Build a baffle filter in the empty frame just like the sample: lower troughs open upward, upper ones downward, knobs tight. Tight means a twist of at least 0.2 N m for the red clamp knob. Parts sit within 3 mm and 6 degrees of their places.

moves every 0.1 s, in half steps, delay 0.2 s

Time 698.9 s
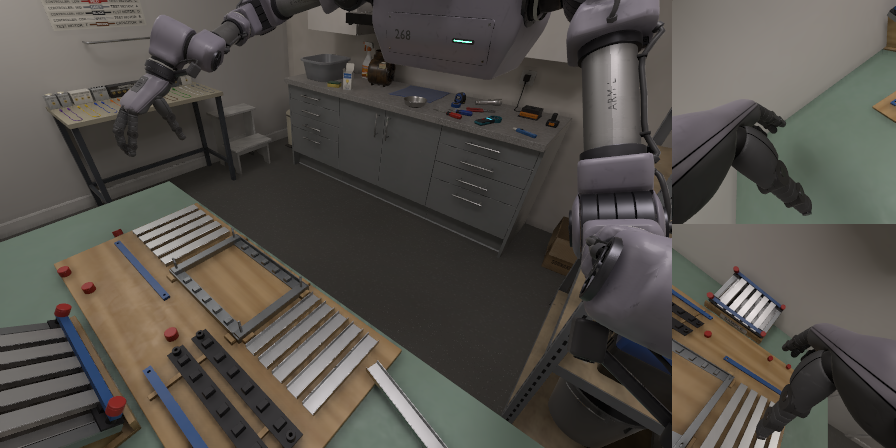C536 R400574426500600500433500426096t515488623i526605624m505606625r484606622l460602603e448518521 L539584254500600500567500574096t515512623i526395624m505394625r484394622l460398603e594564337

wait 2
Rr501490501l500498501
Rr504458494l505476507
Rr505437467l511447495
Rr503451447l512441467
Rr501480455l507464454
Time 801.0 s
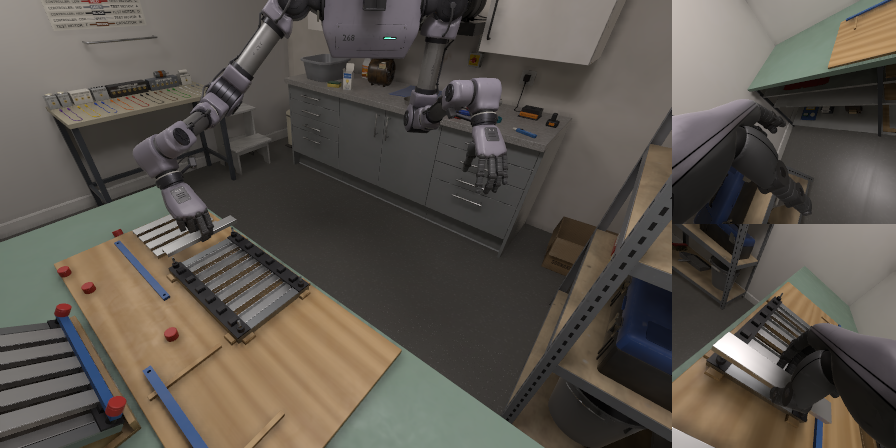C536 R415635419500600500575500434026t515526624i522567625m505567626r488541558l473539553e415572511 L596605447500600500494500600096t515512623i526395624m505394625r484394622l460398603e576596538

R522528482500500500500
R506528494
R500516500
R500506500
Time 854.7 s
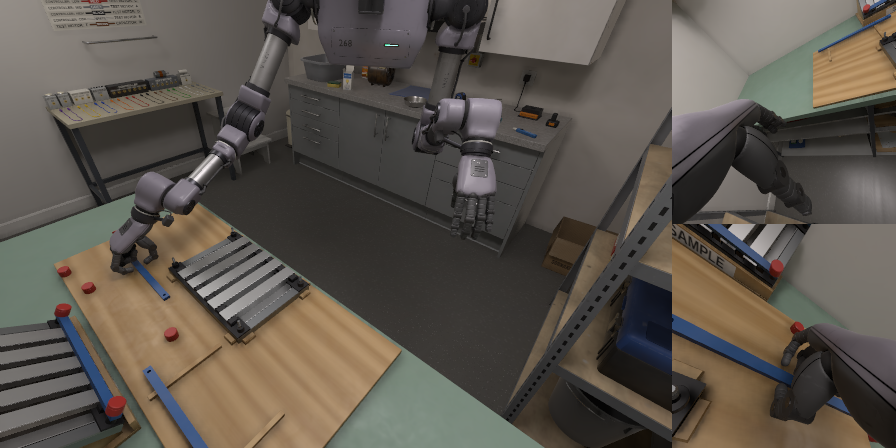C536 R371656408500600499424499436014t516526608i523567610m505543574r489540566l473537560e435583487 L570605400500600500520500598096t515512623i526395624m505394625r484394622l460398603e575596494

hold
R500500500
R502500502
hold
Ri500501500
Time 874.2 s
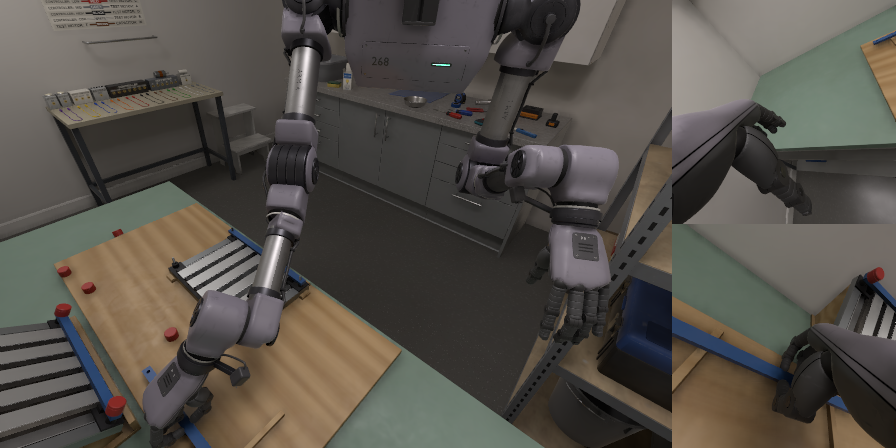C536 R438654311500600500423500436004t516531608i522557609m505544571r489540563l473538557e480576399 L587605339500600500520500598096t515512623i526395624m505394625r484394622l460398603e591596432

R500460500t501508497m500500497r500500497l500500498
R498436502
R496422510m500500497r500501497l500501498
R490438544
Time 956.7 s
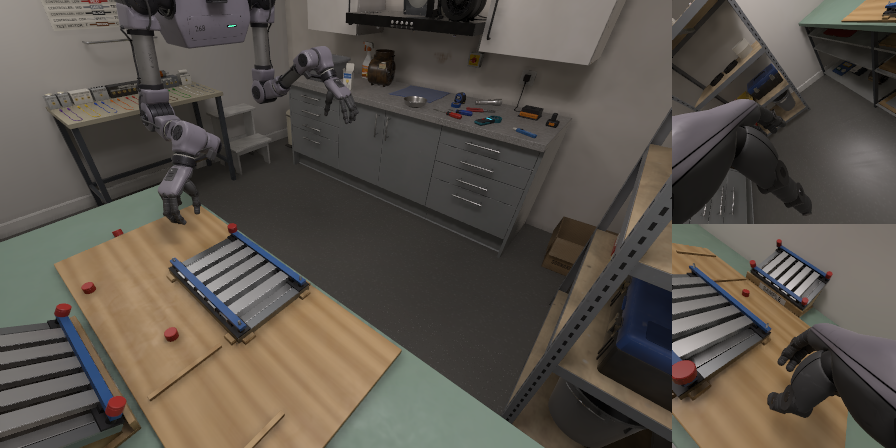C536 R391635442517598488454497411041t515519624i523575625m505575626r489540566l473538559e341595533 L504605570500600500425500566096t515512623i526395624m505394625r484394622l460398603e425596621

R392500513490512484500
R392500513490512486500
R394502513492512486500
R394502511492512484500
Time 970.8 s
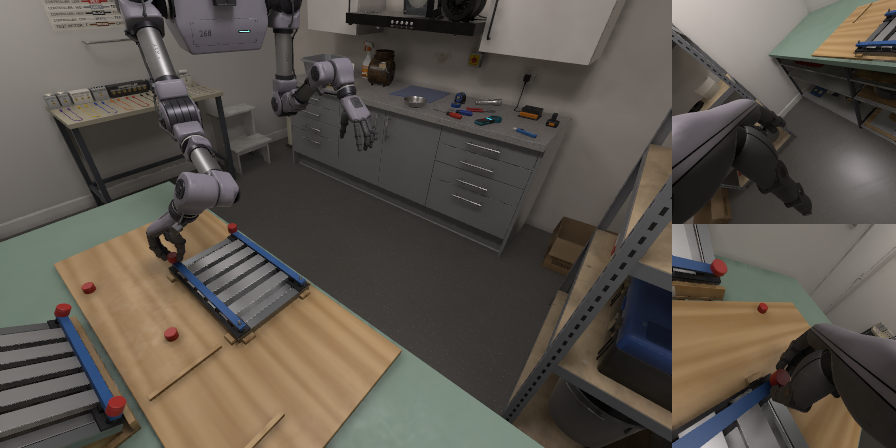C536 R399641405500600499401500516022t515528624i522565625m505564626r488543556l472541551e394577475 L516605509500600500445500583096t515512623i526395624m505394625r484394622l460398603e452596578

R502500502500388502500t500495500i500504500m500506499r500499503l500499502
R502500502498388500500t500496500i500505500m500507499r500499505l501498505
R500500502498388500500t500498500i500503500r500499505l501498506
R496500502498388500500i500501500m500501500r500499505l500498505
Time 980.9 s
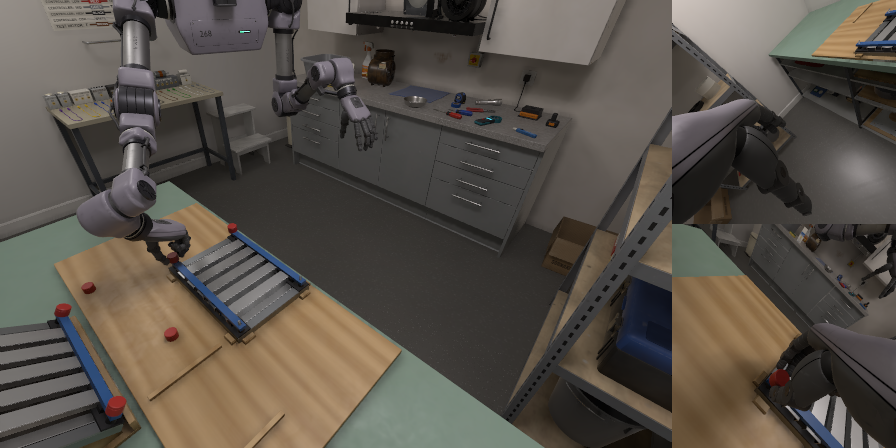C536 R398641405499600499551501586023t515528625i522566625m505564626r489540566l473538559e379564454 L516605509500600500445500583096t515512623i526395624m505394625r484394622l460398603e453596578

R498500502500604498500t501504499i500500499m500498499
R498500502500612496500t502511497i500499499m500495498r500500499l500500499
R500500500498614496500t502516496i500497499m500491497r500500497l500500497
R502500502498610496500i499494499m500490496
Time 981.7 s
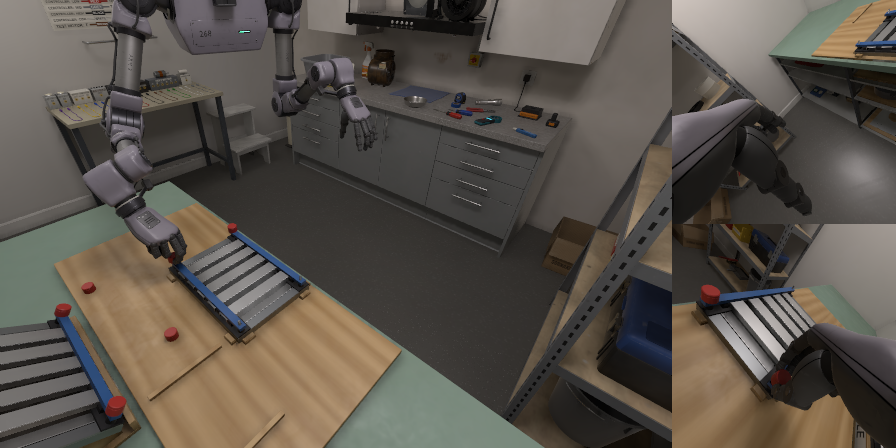C536 R398641405499600501588501452018t514531624i522564625m505564626r489540562l473538556e345587487 L516605509500600500445500583096t515512623i526395624m505394625r484394622l460398603e453596578

R502500500498612500500
R502500500496614502500i500494498r500501497l500501498
R502500500498614502500
R502500500498610502500
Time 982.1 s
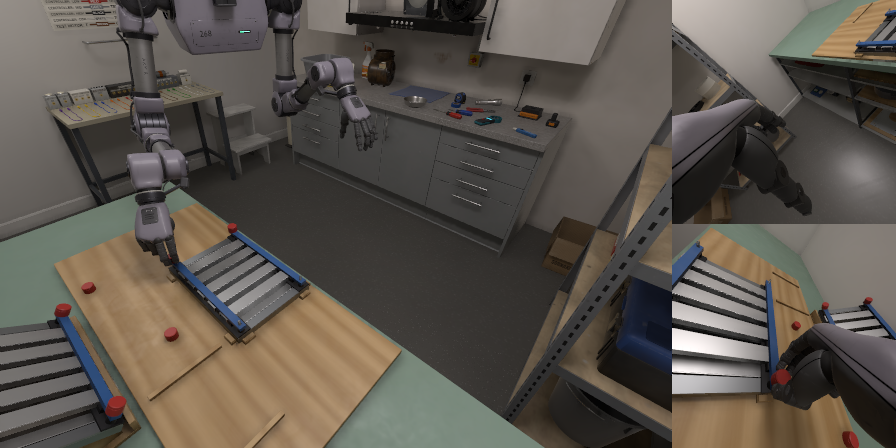C536 R399641405501600501522501403018t515531624i522564625m505564626r489540559l473538554e357594502 L516605509500600500445500583096t515512623i526395624m505394625r484394622l460398603e452596578

R502500500500612502500r500501499l500501499
R502500500500614502500
R500500500500610502500
R500500500500610502500r500501499l500501499
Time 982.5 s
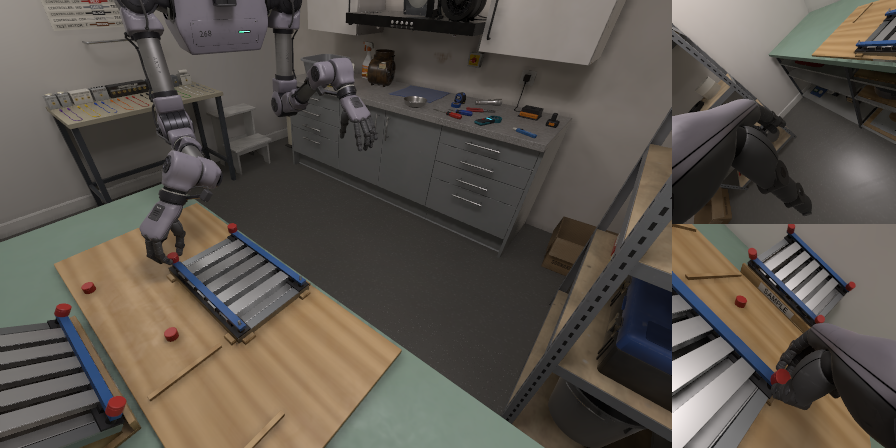C536 R399641405501600500434501425018t515531624i522564625m505564626r488542557l472539552e380592498 L516605509500600500445500583096t515512623i526395624m505394625r484394622l460398603e452596578

R500500500502610502500
R500500500502612502500
R500500502502602502500
R500498502502562500500
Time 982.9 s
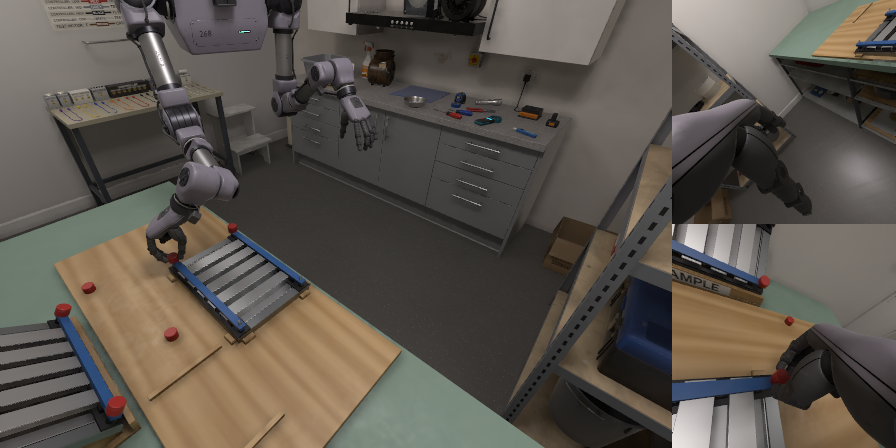C536 R399641404501600499401501488018t516531624i522564625m505563626r488543556l472540551e390585485 L516605509500600500445500583096t515512623i526395624m505394625r484394622l460398603e452596578

R500498502502522500500
Rt500511497i500495499m500492497
Rt500512496i500494498m500491496
R500500500500500500500t500513496
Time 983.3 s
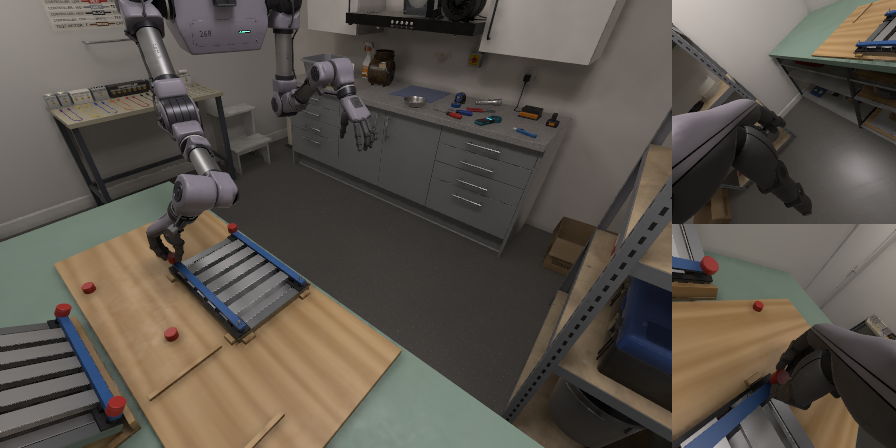C536 R398641404500600499403500526018t516530624i522564625m505563626r488543556l472540551e395575472 L516605509500600500445500583096t515512623i526395624m505394625r484394622l460398603e452596578

hold
Rt500514496
hold
Rt500512497i500495499m500493497
R502500502500498500500t500505499i500498500m500497499
R502500502500494500500t500499500i500501500m500501500
R502500502500490500500
R502500502500482500500t500499500
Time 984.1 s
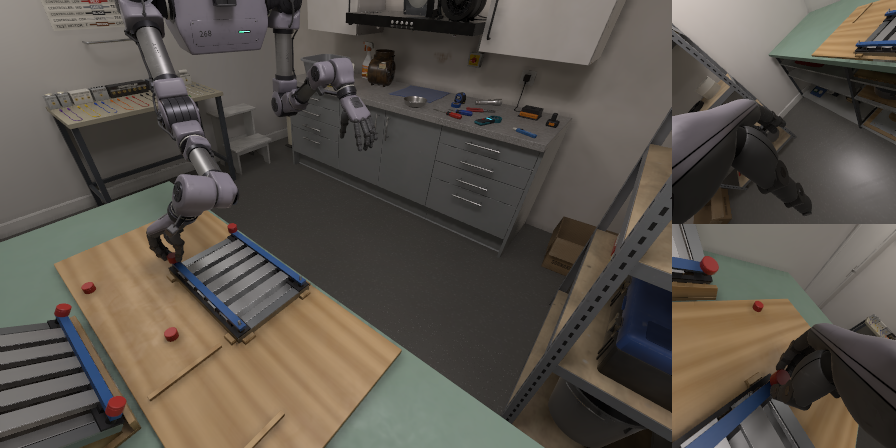C536 R398641404500600499403500525019t516530624i522564625m505563626r488543556l472540551e395575473 L516605509500600500445500583096t515512623i526395624m505394625r484394622l460398603e453596578

R502502500500450500500t500499500i500501500m500501500
R502502500500412500500t500498500i500502500m500502500
R500500502500394500500t500495500i500505500m500506499r500499502l500499502
R500500502500388500500i501506500m500506499r500499505l500499504
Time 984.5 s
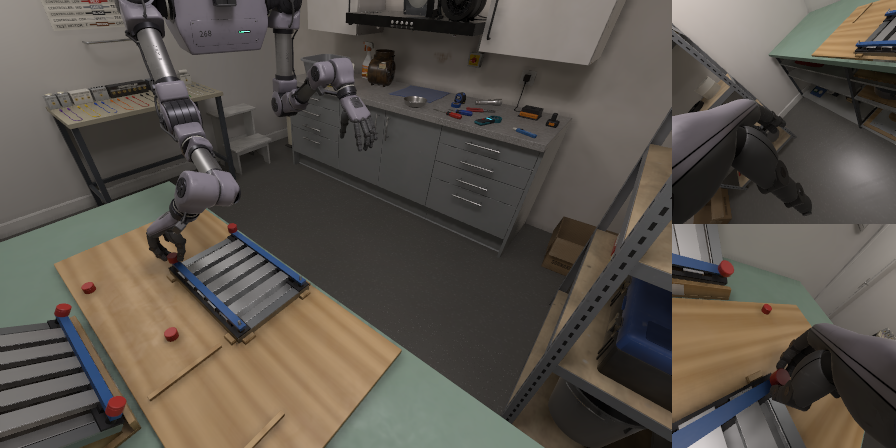C536 R399641405500600500400500506022t516528625i522566625m505565626r488543556l472540551e394579478 L516605509500600500445500583096t515512623i526395624m505394625r484394622l460398603e453596578

R500500502498386500500t499497500i500504500m500503499r500499505l501498505
R498500502498386500500i500501500r500499506l500499505
R498500500498390500500i500498500m500499500r500499505l500499504
R498498498498390500500r500499504
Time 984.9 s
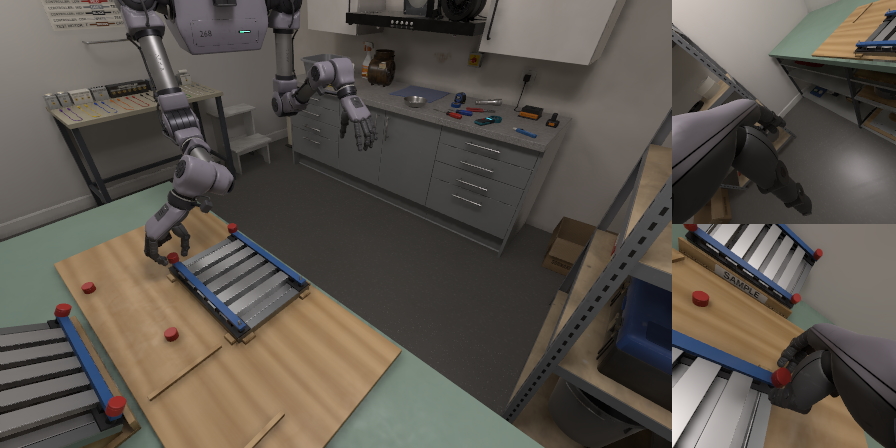C536 R399641405500600501435500424033t515524625i523572625m505571625r488541561l473538556e378593500 L516605509500600500445500583096t515512623i526395624m505394625r484394622l460398603e453596578

R498498500498388500500l500500502
R498498500498388498500l500500501
R498498500500388498500
R498498498500390498500
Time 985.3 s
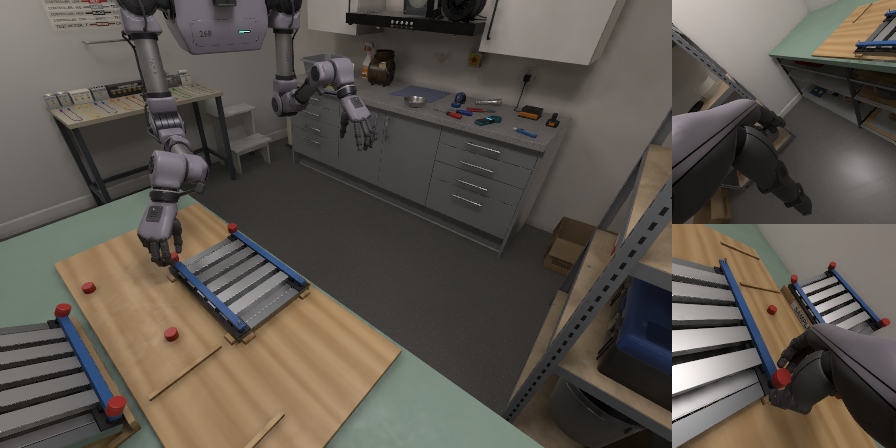C536 R399641406499600500513500401032t515523625i523570625m505570625r489540565l473538559e360595503 L516605509500600500445500583096t515512623i526395624m505394625r484394622l460398603e453596578

R498498498500388498500
R496498498502390498500
R498498498502388498500
R498496496502386498500
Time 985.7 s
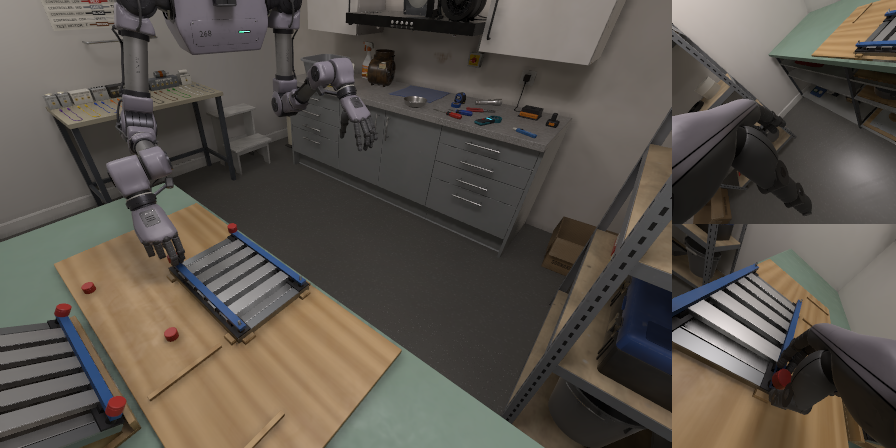C536 R399641406499600499576500435032t515523625i523570625m505570625r489540566l473538559e348591495 L516605509500600500445500583096t515512623i526395624m505394625r484394622l460398603e453596578

R498496496502386500500
R500496496502388500500
R502498498502386500500
R500498498502388500500
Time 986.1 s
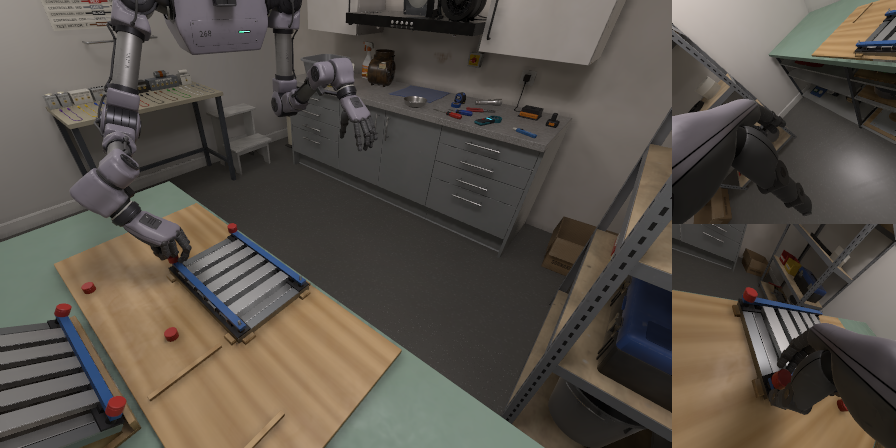C536 R398641405499600498599501512032t515523625i523570625m505570625r489540566l473538559e350583476 L516605509500600500445500583096t515512623i526395624m505394625r484394622l460398603e452596578

R500496498504410502500
R502494500504434502500
R500496500502446502500
R500498500500452502500
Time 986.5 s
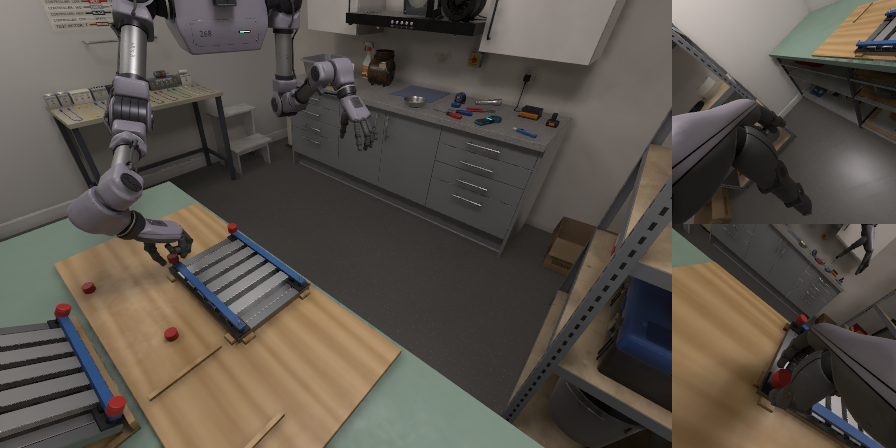C536 R398641405501600499557501582032t515523625i523570625m505570625r489540566l473538559e375567456 L516605509500600500445500583096t515512623i526395624m505394625r484394622l460398603e452596578

R502496500500468502500
hold
hold
hold
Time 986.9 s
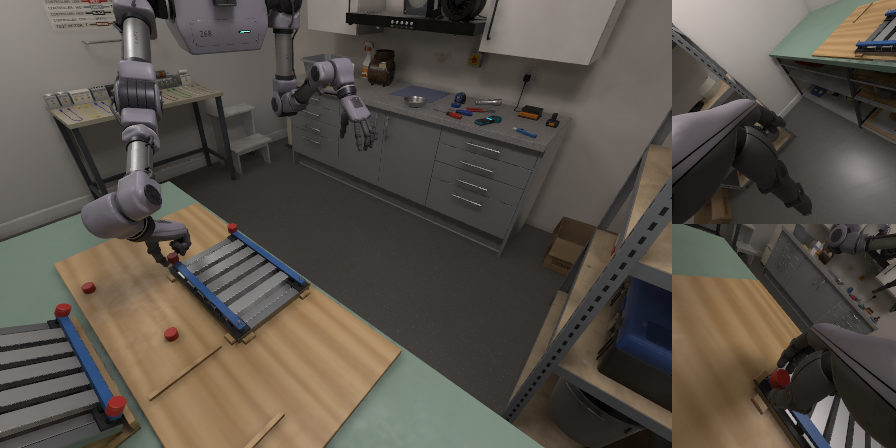C536 R398641405501600499533501595032t515523625i523570625m505570625r489540566l473538559e384558451 L516605509500600500445500583096t515512623i526395624m505394625r484394622l460398603e452596578

hold
hold
R500500500500506500500t500504500i500498500m500497500
R500500500500516500500t500506500i500496500m500495500
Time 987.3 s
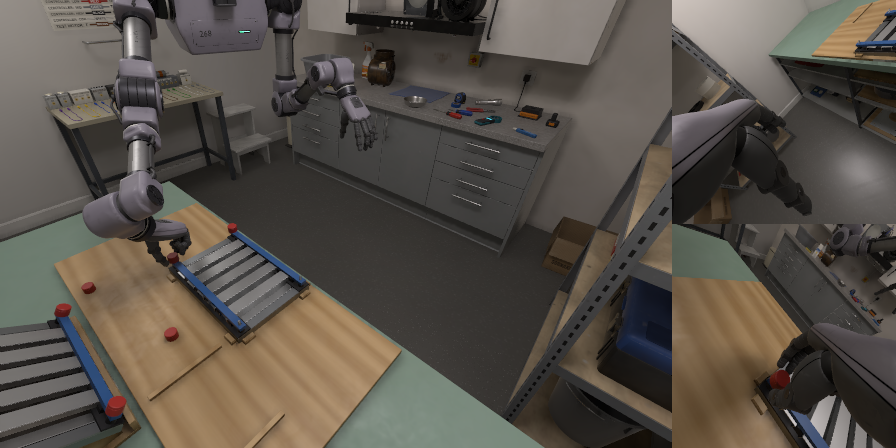C536 R398641405500600499532501595032t515523625i523570625m505570625r489540566l473538559e384558451 L516605509500600500445500583096t515512623i526395624m505394625r484394622l460398603e453596578

R498502500500540500500m500495500
R498502500500562500500t500505500i500496500m500495500
R496502502500574500500t500499500i500496500m500495500
R498502502500590498500i500496500m500500499
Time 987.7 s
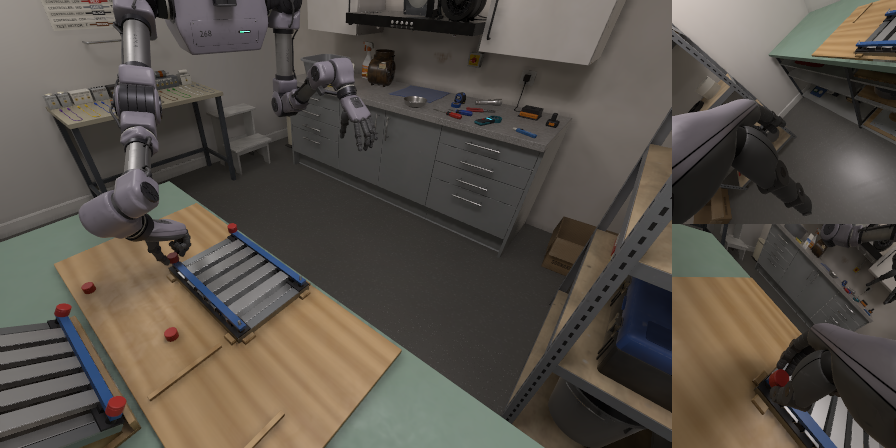C536 R398641404499600499551501586023t515528625i522567625m505565625r489540566l473538559e375568457 L516605509500600500445500583096t515512623i526395624m505394625r484394622l460398603e453596578

R500500502500604498500t501504499i500501500m500498499
R498500502500610498500t501511497i500498499m500496498r500500499l500500499
R500500502498614496500t501516496i500495498m500493498r500500497l500500497
R502500504498614496500t502515496i500494498m500492497
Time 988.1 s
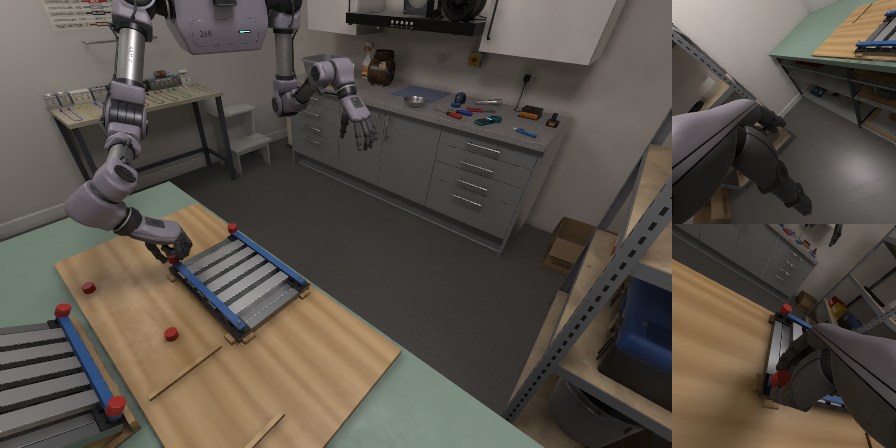C536 R398641405498600500594502534021t515528624i522565625m505564625r489540566l473538559e354581472 L516605509500600500445500583096t515512623i526395624m505394625r484394622l460398603e453596578

R502500502498612496500r500500497l500500498
R502500502498614498500m500491497r500500497l500500498
R502500502498614498500l500500498
R504500500498612500500r500500497l500500498
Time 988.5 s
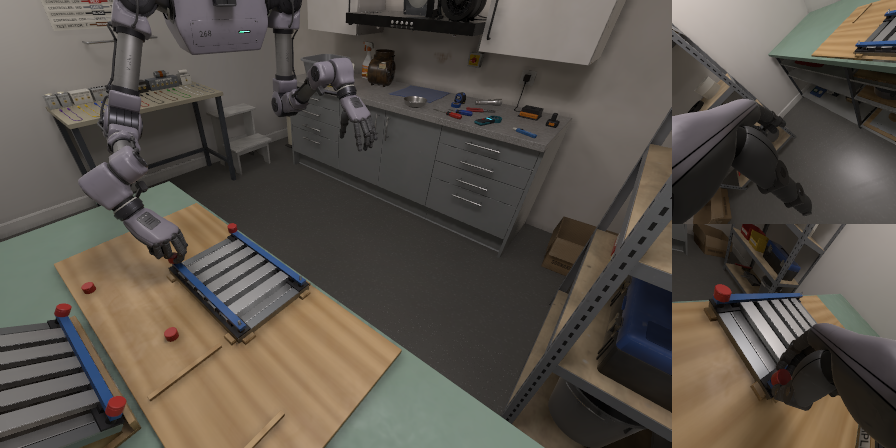C536 R398641405499600501588501452018t514531624i522564625m505564625r489540562l473538556e346589491 L516605509500600500445500583096t515512623i526395624m505394625r484394622l460398603e453596578

R502500500498612500500
R502500500498614500500t502512496r500501497l500501498
R502500500498612502500
R502500500498614504500
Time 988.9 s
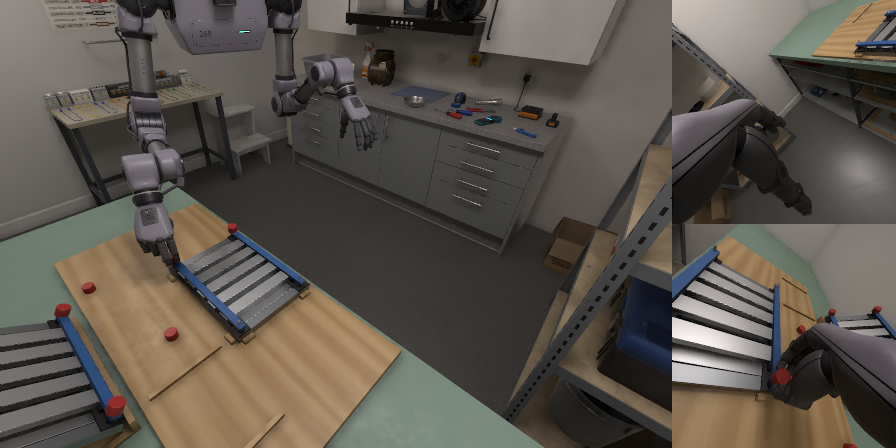C536 R399641405501600501533501406018t514531624i522564625m505565626r489540559l473538554e357594502 L516605509500600500445500583096t515512623i526395624m505394625r484394622l460398603e452596578

R502500500498612502500t502512497r500501499l500501498
R502500498500612502500
R502500498500612502500
R500500500500612502500
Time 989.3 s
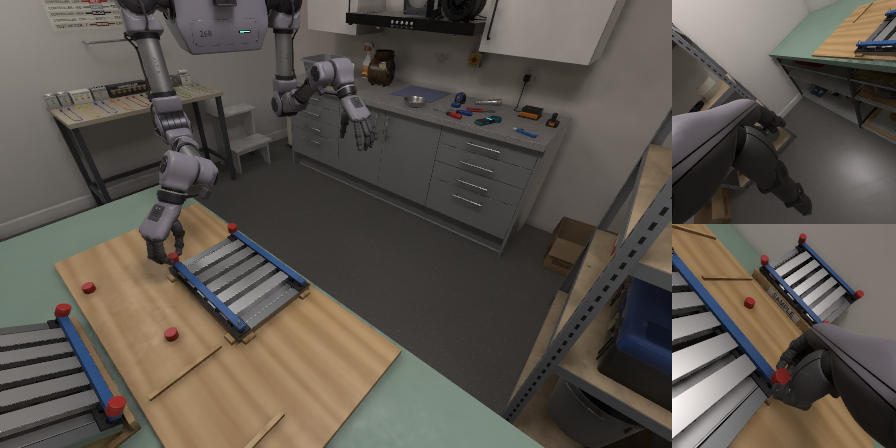C536 R399641405501600499443500418018t515531624i522565625m505564626r488542556l472539552e380592499 L516605509500600500445500583096t515512623i526395624m505394625r484394622l460398603e452596578

R500500500502610502500
R500498500502610500500
R500498500502600500500
R500498500502562502500
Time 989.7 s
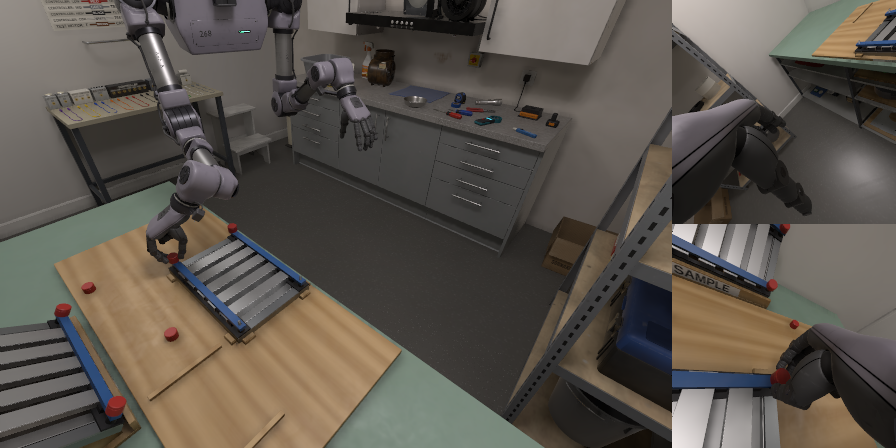C536 R399641405501600499401500488018t516531624i522565625m505564625r488542556l472540551e392581480 L516605509500600500445500583096t515512623i526395624m505394625r484394622l460398603e452596578

R500498502502522502500
Rt500511497i500495499m500493497r500501499l500501500
Rt499509497i500496499
Rt500508498i500497499m500495498
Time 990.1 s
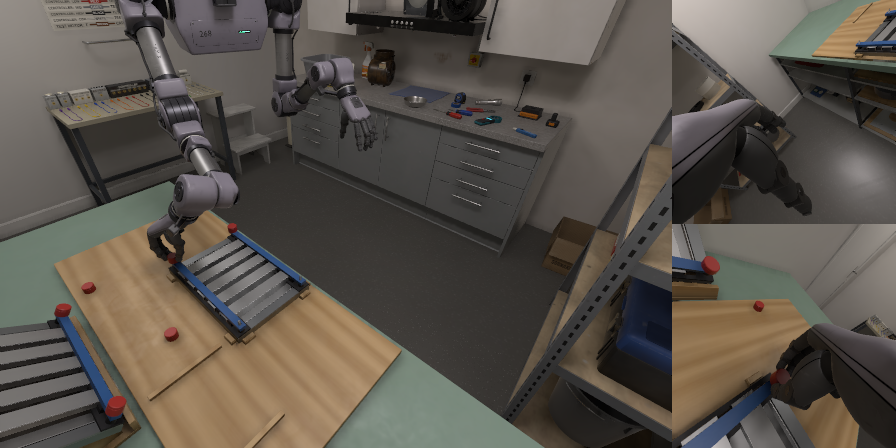C536 R399641405500600499403500525018t516531624i522565625m505563625r488542556l472540551e395575473 L516605509500600500445500583096t515512623i526395624m505394625r484394622l460398603e452596578

R500500502500498500500t500503499i500499499m500498499r500500501
R500500500500494500500t501500500i500501500m500501500r500499501l500499500
R500500502500488500500
R500500502500478500500t500499500i500501500m500501500
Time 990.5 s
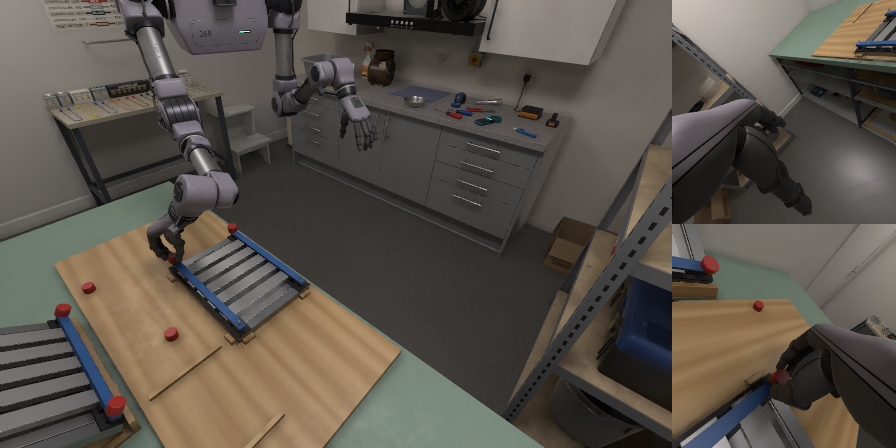C536 R399641405500600499403500524020t516529624i522565624m505564625r488543556l472540551e395575473 L516605509500600500445500583096t515512623i526395624m505394625r484394622l460398603e453596578

R502502500500442500500i500501500m500501500
R502502500500408500500t499497500i500503500m500503500
R500500502500392500500t499495500i501505500m500505499r500499503l500499502
R500500502500388502500i500505501r500499505l500499504
